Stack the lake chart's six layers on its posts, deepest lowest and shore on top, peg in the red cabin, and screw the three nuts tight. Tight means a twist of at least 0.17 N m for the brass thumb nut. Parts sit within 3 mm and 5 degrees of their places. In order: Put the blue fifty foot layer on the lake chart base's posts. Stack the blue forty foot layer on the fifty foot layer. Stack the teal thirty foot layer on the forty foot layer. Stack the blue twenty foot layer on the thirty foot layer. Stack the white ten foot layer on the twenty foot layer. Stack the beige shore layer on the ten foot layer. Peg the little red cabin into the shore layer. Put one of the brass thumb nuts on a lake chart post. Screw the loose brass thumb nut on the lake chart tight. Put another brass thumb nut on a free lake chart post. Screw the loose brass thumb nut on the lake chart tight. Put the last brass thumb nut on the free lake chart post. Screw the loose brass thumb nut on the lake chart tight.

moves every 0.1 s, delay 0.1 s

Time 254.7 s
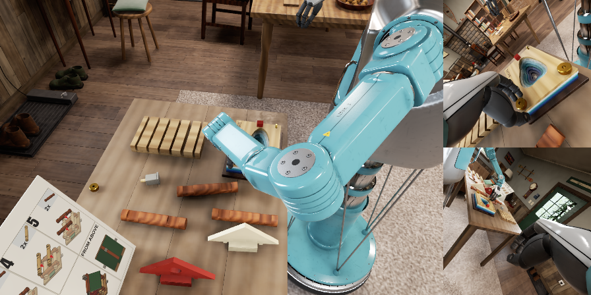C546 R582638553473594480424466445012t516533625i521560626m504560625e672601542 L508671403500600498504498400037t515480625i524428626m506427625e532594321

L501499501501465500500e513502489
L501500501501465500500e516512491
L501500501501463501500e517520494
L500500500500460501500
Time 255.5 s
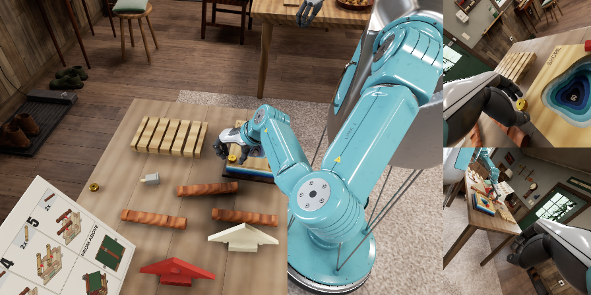C546 R582638553473594480424466444012t516533625i521560626m504560625e672601542 L508671404501600500595499469037t515480625i524428626m506427625e542614323

L501500500499457501500
L501500500499480500500
L500500500499495500500
hold
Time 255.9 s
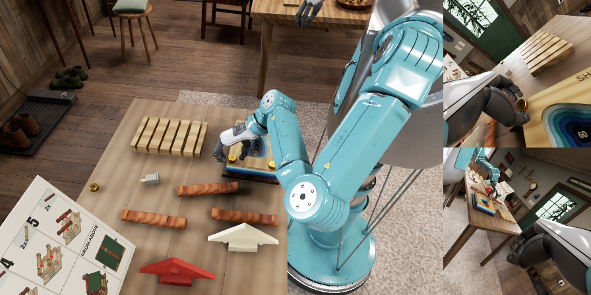C546 R582638553473594480424466444012t516533625i521560626m504560625e672601542 L508671403500600500600500508037t515480625i524428626m506427625e543624332

Lt500498500i499503500
L500501501499502500500t500493500i499508500m500505501
L500501502500503500500t500487500i500513500m500511501
L500501502500504500500i500507499m500512500
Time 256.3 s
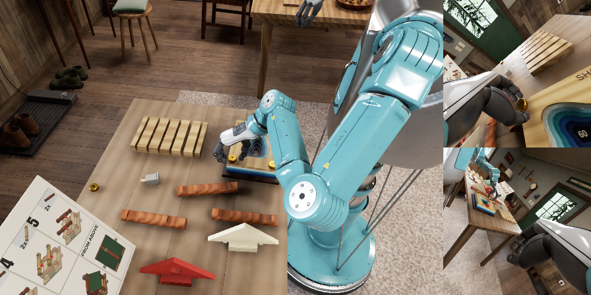C546 R582638553473594480424466445012t516533625i521560626m504560625e672601542 L508671404500600500600500505026t515474625i524434626m506431626e543624332

L500501501500505500500t500495499i500506499m500506499
L499501500500519500500i500504499
L500501500500540499500t501486495i499510497m500506497
L500500499500553499500t502474490i498514495m500511495
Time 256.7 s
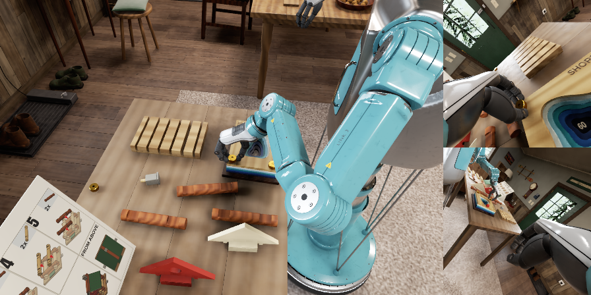C546 R582638553473594479424466445012t516533625i521560626m504560625e672601542 L508671404500600499597500474017t516471624i524439625m506437625e543617325

L501500498500557499500t503466485i497517493m499515493
L500500498500553499500t503468486
L499500499501545500500t503469487i496516494e489468493
L499500499501540500500t502471488m500514494e485473500
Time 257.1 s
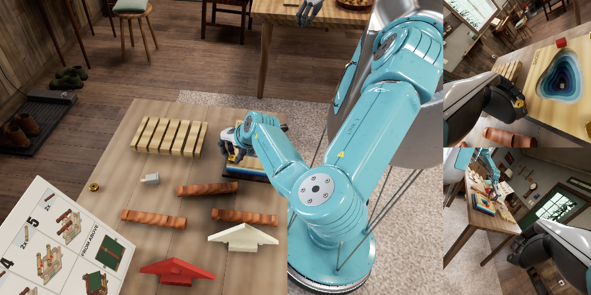C546 R583638553473594479424466445012t516533625i521560626m504560625e672601542 L509671404500600499552499414013t516468623i525442625m505438624e539600317

L498499499501537500500t502472488i496513495e483479505
L497500499500535499500t501475490i497513495m500513495
L497500499500533500500t501477491i497512495m500511495
L497500500500536500500t500479492i497511496m500510496
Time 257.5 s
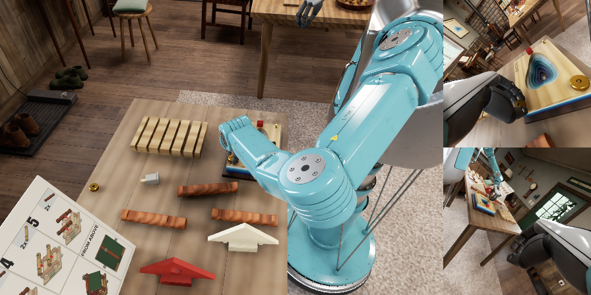C546 R583638553473594480424466444012t516533625i521560626m504560625e672601542 L508671404500600499495499400013t517468624i525441625m506437625e533595320

L497500500500543500500t499481493i497510496
L497500501500550500500i497510497
L498500501500555499500t499482494m500509497
L498500502500557499500e474511543
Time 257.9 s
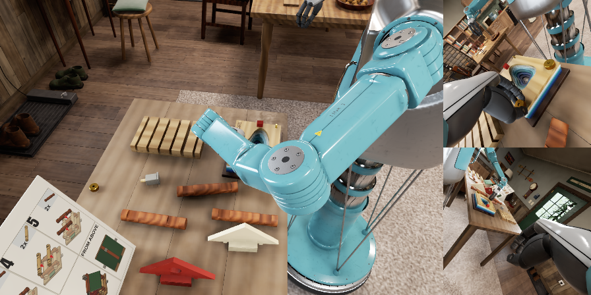C546 R582638553473594480424466444012t516533625i521560626m504560625e672601542 L508671403500600499436499423014t517468624i525441625m506437625e525600331

L498500502500558500500
L499500502500558500500
L499500503499558500500e479500545
L500500503499558500500t498483494i497509497
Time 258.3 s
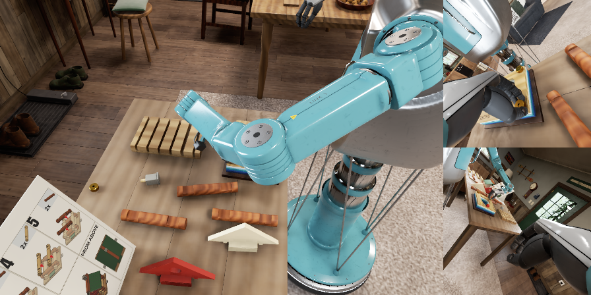C546 R582638553473594480424466444012t516533625i521560626m504560625e672601542 L508671403500600500400500498014t517468624i525441625m506437625e516602349

L500500503499558500500e487496537
L501500503499555499500
L501500503500535499500
L502500502500513500500
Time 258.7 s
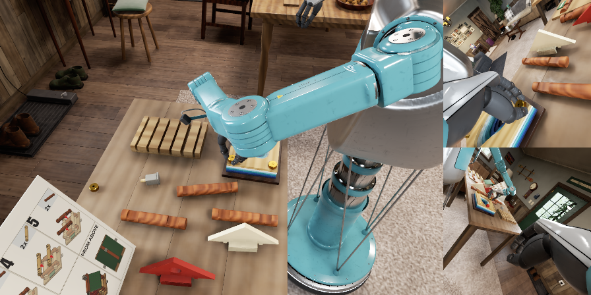C546 R582638553473594480424466444012t516533625i521560626m504560625e672601542 L507671404500600499423501564014t517468624i524440626m506437625e512601361

L502500502
hold
Lt498487496i499507498m500506498
L502500503501497499500t499496499i499503499m500502499
L503499503501491499500t500501500i500499500m500499500
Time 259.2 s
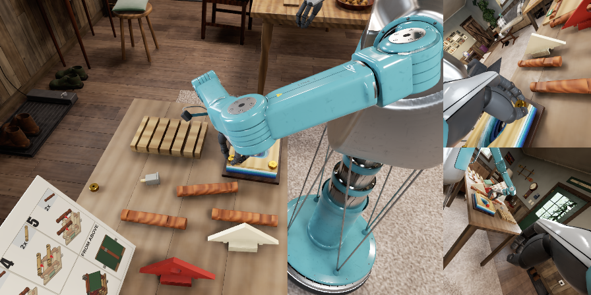C546 R582638553473594480424466444012t516533625i521560626m504560625e672601542 L507671404500600499424500565015t517468624i525440626m506437625e512601361

L503499503501473500500t500501500i499499500m500499500
L502500503500454500500t500501500i499499500m500498500e506501478
L501500501500444500500t499502500i499499500m500497500
L500500500500442500500t499505500i500494499m500494500
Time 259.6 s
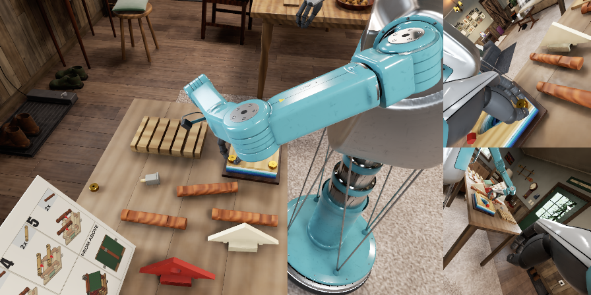C546 R582638553473594480424466445012t516533625i521560626m504560625e672601542 L508671404500600500402500521020t517471624i524437626m506435625e515601352

L500500500501443500500t499510500i500488499m500492500
L500500499501443500500t499510500i500489499m500494500e520493456
L500500499500443500500t499505500i500494500
L500500499500443500500t499500500
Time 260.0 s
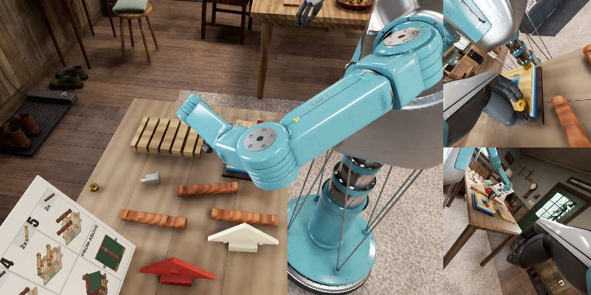C546 R582638553473594479424466445012t516533625i521560626m504560625e672601542 L508671404500600499421499439039t516481624i524426625m506428625e523599334

L501500499501448500500i500501500
L500499499501453500500
L500500500501458501500
L501500500501462501500
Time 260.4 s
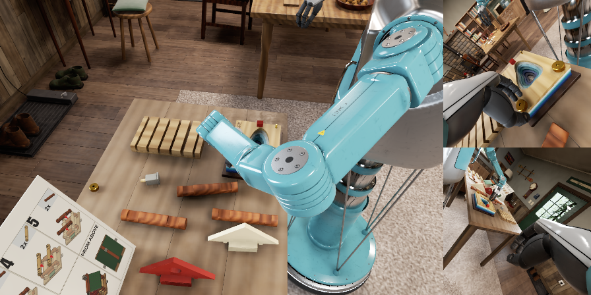C546 R582638553473594479424466445012t516533625i521560626m504560625e672601542 L508671404500600499484499401038t515479624i524427625m506427625e531595322

L502500500501465500500
L502500501500465499500e515509490
L502500501500463500500e518520493
L501501500500461500500e518525497
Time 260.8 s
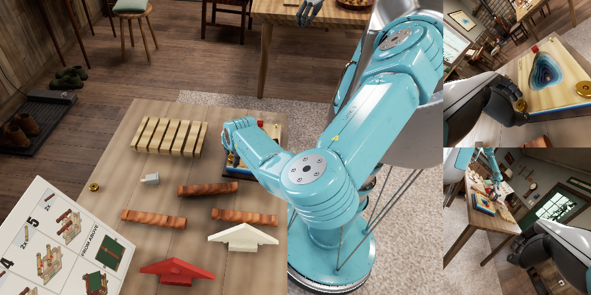C546 R582638553473594480424466445012t516533625i521560626m504560625e672601542 L508671404501600499537499407037t515479624i524427625m506427625e538598317

L499500500500458501500
L498500500500451501500
L498500501500444501500
L499500500499442501500
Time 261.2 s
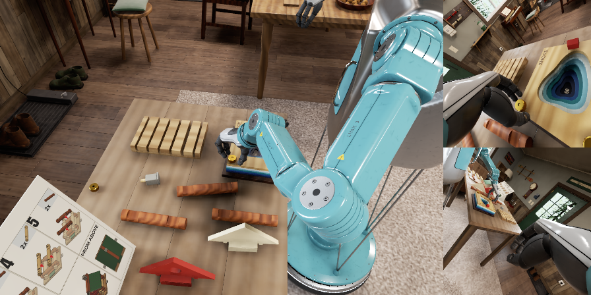C546 R582638553473594480424466445012t516533625i521560626m504560625e672601542 L508671404501600500587499450037t515479624i524427625m506427625e543613322

L500500500499449501500
L501500500499470500500
hold
hold
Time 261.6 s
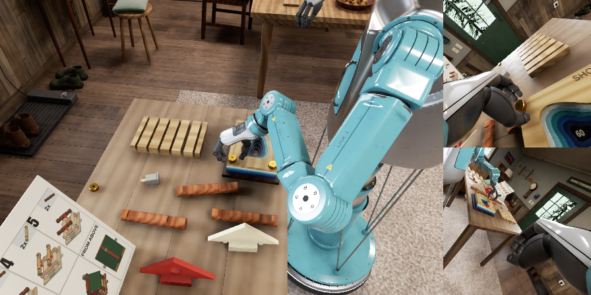C546 R582638553473594480424466445012t516533625i521560626m504560625e672601542 L508671404500600501600500507037t515479624i524427625m506427625e545626333

L501500500499500500500
hold
hold
L499501499500502500500t500496500i500504500m500504500e496495497
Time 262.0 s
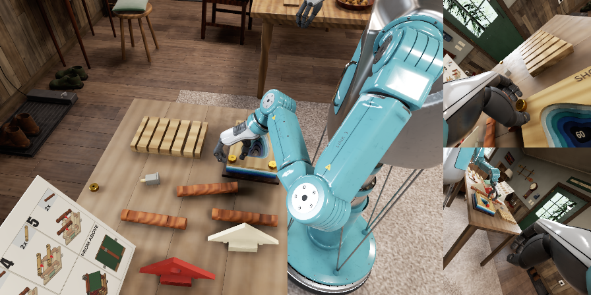C546 R582638553473594480424466445012t516533625i521560626m504560625e672601542 L508671404500600500600500507037t515479624i524427625m506427625e545626333

L498501498500504500500t500490500i500510500m500510500
L498500498500505500500t500488500i500512500m500512500
L499500499500508500500t500497499i500502499m500502499
L500501500500526500500t501486496i499506498m500506497
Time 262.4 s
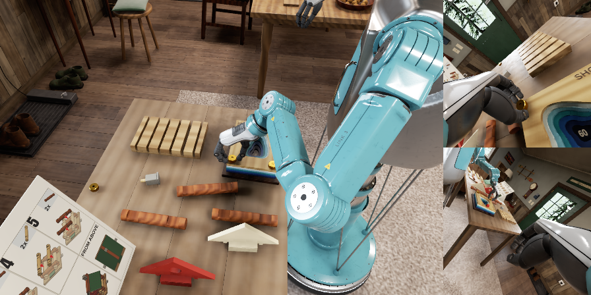C546 R582638553473594480424466444012t516533625i521560626m504560625e672601542 L508671404500600500600500499020t515471625i524436625m506437625e544623331

L500501500500546500500t503473489i498511495m499510494
L500500499500555499500t504464483i497517494m499516492
L499500499500555499500t503466484m499516493
L499499499501548500500i497516494m500516493
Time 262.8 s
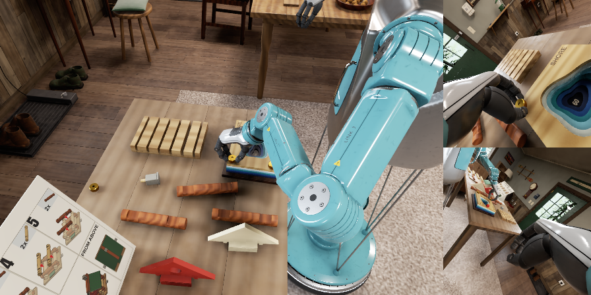C546 R582638553473594480424466444012t516533625i521560626m504560625e672601542 L508672404501600499580499439014t517467623i523438624m505437624e541605318

L499499499501541500500e488471495
L499499500501538500500e483475502
L498500500500536500500t501468485
L498500500500534500500e486491508
